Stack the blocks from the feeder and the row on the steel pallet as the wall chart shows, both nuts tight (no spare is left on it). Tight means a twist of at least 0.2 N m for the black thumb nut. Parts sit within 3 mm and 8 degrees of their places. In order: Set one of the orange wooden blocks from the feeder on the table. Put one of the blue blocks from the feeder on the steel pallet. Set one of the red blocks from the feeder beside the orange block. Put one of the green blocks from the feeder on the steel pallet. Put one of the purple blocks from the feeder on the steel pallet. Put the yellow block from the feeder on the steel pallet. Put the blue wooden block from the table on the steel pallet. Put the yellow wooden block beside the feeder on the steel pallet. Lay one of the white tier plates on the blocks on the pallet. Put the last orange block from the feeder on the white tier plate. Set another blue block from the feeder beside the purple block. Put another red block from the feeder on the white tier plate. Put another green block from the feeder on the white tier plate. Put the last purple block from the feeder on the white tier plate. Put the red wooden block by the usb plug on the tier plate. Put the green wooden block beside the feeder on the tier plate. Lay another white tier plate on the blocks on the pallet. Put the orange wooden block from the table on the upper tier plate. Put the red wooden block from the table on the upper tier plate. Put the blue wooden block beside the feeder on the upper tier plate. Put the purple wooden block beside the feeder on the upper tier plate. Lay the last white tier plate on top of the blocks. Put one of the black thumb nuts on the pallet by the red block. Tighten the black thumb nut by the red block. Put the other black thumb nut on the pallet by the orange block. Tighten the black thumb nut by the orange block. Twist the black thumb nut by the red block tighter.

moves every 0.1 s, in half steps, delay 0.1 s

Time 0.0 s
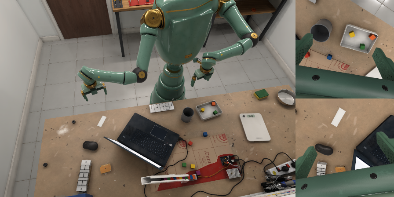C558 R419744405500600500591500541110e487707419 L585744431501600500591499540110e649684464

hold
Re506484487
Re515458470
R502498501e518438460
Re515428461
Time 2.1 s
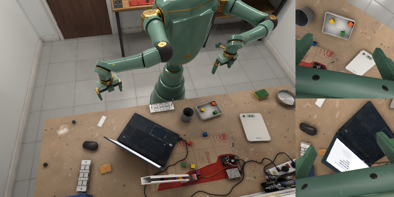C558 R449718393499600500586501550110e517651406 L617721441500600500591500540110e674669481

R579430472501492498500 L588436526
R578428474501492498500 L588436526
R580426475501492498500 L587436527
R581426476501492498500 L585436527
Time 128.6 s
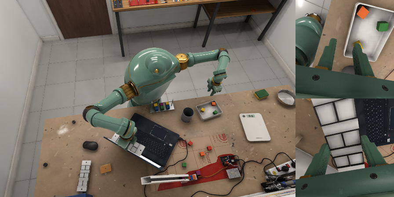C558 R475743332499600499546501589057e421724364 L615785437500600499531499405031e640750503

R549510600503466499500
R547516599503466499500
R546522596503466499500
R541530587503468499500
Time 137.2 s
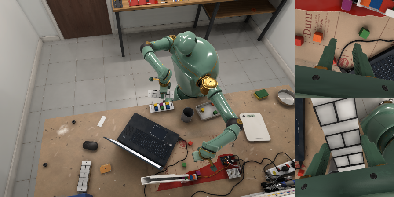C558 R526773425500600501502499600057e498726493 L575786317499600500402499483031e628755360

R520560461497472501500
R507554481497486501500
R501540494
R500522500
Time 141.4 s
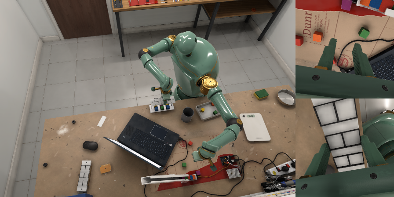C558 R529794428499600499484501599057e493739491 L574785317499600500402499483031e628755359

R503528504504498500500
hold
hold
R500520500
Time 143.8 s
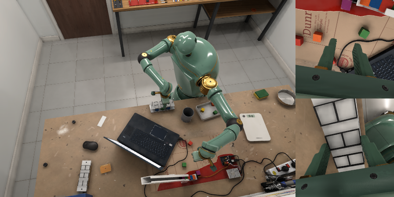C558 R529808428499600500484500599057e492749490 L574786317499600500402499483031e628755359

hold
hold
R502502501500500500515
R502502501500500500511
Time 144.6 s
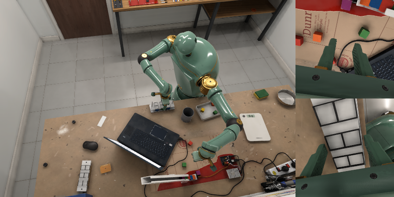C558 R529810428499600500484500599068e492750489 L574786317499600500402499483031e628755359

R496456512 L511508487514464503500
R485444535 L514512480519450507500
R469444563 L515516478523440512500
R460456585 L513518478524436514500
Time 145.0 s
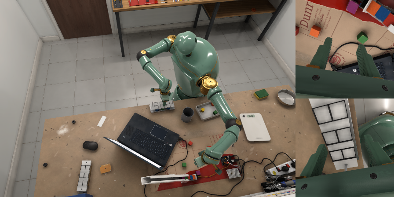C558 R527801433499600499484500599068e490745493 L577788314493599511411499455046e627755359

R457468595 L512518475521436517500
R457478599 L511520474518436518500
R458486602 L509520473516436521500
R458488602 L505520471513436524500
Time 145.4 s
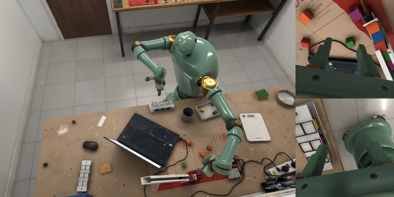C558 R518795453499600499484501599068e480740511 L579793308474595519441500419046e628755359

R457488599 L503520470510436525500
R456490603 L500522469506436528500
R452490606 L497526470504436529500
R452490606 L493524474501442525500e554504527
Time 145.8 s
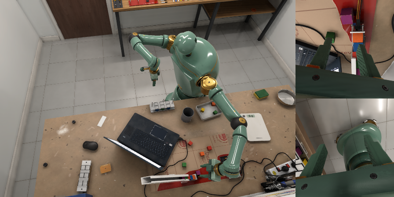C558 R508793474499600499484501599068e474739534 L579798302450586507485500401046e636755362

R452488606 L490522479500452522500
R455488605 L484524488499470515500
R457488601 L485524495498486508500
R457490599 L490514497
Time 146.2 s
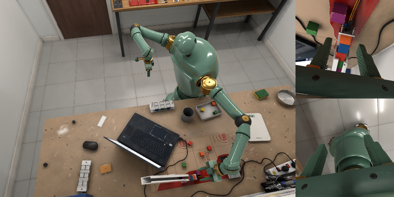C558 R498791496499600499484501599068e476740561 L576803298439579491515500401046e643756366

R457490601 L496504500
R457490606
R454490607
R455490605
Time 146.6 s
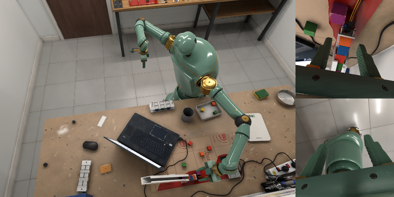C558 R489789517500600499484501599068e487743586 L576804298439578490515500401046e643756366

R454490602
R456490599
R459492591
R467494575
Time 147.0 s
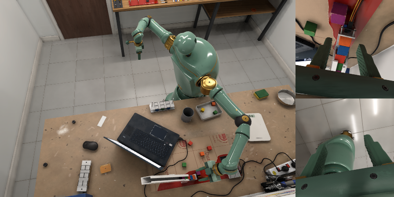C558 R479786538500600499484501599068e501750603 L576804298439578490515500401046e643756366

R477496556
R488498530
hold
R499500502503500499500
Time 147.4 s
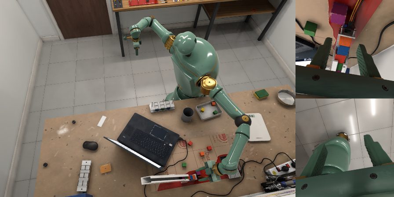C558 R475786547499600499484501599068e507754608 L576804298439578490515500401046e643756366

hold
hold
L488508496
L477520493500498500500
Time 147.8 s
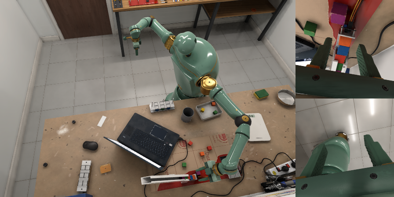C558 R475786547500600500484500599068e507753608 L575805297439578490515500401046e643756366

L472528493
L476528495
L481520497
L487514498
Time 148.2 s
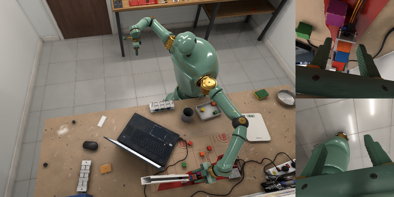C558 R475786547500600500484500599068e507753608 L570810296439578490516500401046e639757364

L494508499
hold
hold
L499498502500500500460
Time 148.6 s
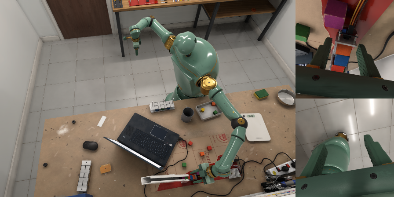C558 R475786547500600500484500599068e507753607 L568812296439578490516500401046e638757363

L500498500500500500460
L502498501500500500460
L502500501
hold
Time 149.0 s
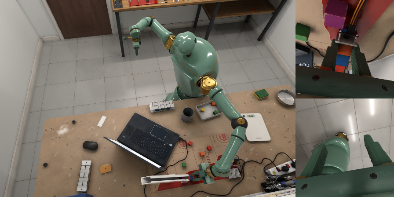C558 R475786547500600500484500599068e507753608 L568812296439578490516500401024e638757363

hold
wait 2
L504492500501500494500
L508486502502500483500
L506486501505500462500
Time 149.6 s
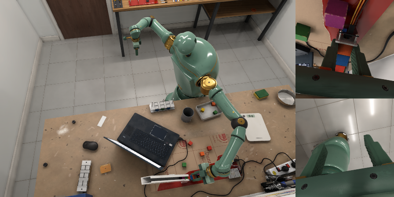C558 R475786547500600500484500599068e507753608 L568811296440579490516500401024e637757363

L500490500509500442500
L499494497510500431500e399500466
L501496498511500428500
L503494499510500427500
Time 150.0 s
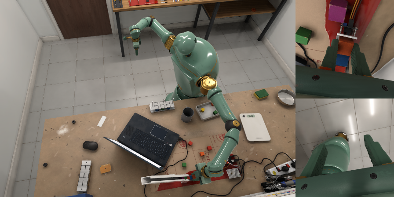C558 R475786547500600500484500599068e507753608 L569809296473596495516500401024e625758358

L504494502510500431500
L514482503506500456500
R502498501 L526468506501500485500
L535458506498500508500
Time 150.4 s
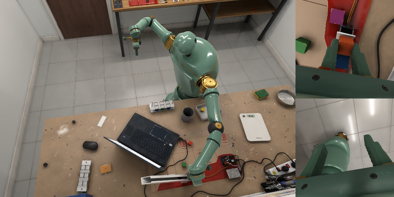C558 R474786547500600500484500599068e507753608 L570807296517598502516500401024e600756355

L530458506497500521500
L518474504498500517500
hold
hold
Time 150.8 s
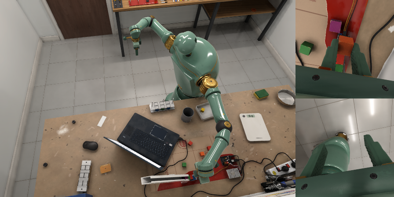C558 R475786547500600500484500599068e507753608 L576800297509600500516498401024e612754356

hold
hold
hold
L496476512500506500500
L491456527500514500500
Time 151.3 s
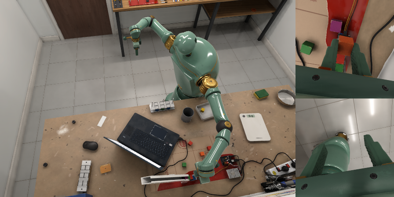C558 R475786547500600500484500599068e507753608 L576800297508600500516499401024e612754356

L481452556499524502500
L473464582501530503500
L465476597504534502500
L460488603504536500500
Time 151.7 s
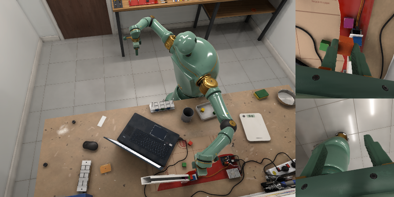C558 R475786547500600500484500599068e507753608 L572791308507600498500498400024e619753357

L459496605504536502500
L458500607504534502500
L460502607504536502500
L458504607504536502500
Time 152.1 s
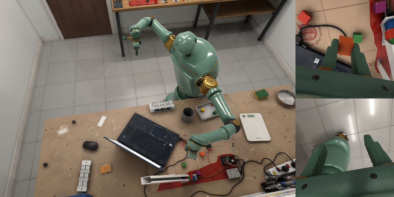C558 R475786547500600500484500599068e507753608 L563790329506600497475498403024e624754358

L458502607504536502500
L459500605504536502500e481490493
L462500604504536502500
L462498604504536502500
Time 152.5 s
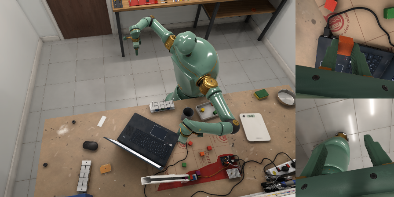C558 R475786547500600500484500599068e507753608 L555790351504600496450499413024e622753358

L461500606504536502500
L460500607504536502500
L461498606502534501500
L461496606502536501500
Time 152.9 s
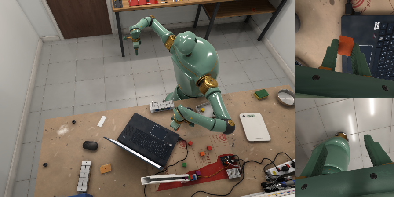C558 R475786547500600500484500599068e507753608 L546790373502600496429499429024e613751356

L462498604504536502500
L462500604504536500500
L462504604504536500500
L462508604504536502500
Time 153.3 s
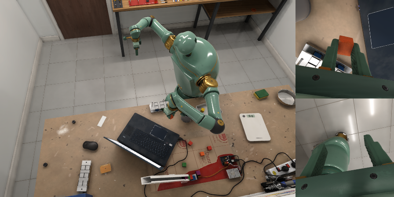C558 R475786547500600500484500599068e507753608 L538790395501600497414499450024e596748356

L462516604504536502500
L463526598504534502500
L470538579504530502500
L481548557504524502500
